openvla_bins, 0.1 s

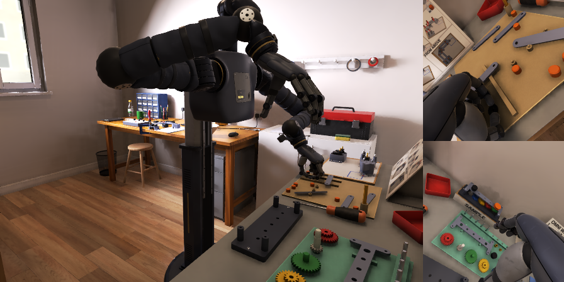R 170 -57 576, 0 97 23, 81 13 -57, 96, tips 15 -12 123, 21 106 124, 4 106 125, -13 107 122, -28 104 102. L 397 153 1051, 2 98 20, -69 -13 71, 5, tips 18 -32 106, 18 -61 108, 7 -44 65, -10 -41 59, -21 -40 53. Base. Camera 388, 0 -97 -22

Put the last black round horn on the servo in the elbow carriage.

128 128 128 128 128 128 255 128 128 128 128 128 128 128 128 128 128 128 128 128 128 128 128 123 127 128 128 128 5 128 128 128 128 128 128 128 127 128 127 127 127 128 128 128 128 128 128
